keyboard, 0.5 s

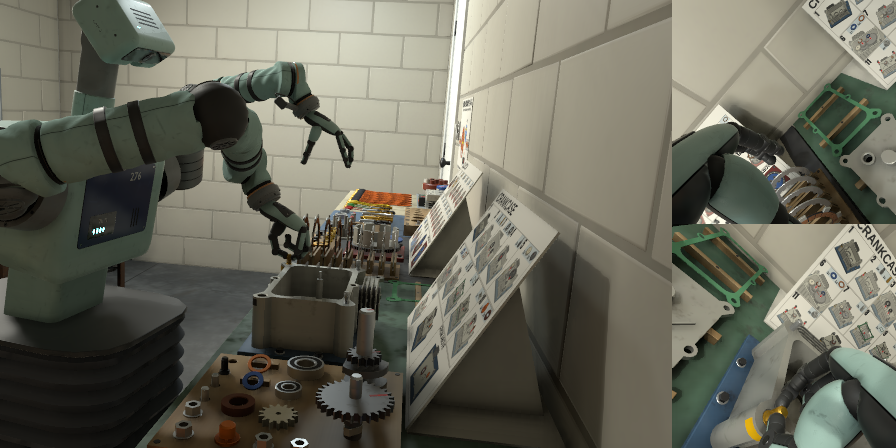R -70 280 1104, 0 100 -1, 93 0 -36, 1, tips 15 27 90, 16 45 93, 5 37 53. L -16 110 1353, 0 100 0, -99 0 12, 81, tips 13 10 103, 18 -89 104, 3 -90 105. Camera 1241, 1 18 98, 100 -6 0

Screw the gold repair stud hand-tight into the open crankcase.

R> w2 q47 j1 z7 thumb 0 -8 1 index -1 12 1 middle 0 -1 2
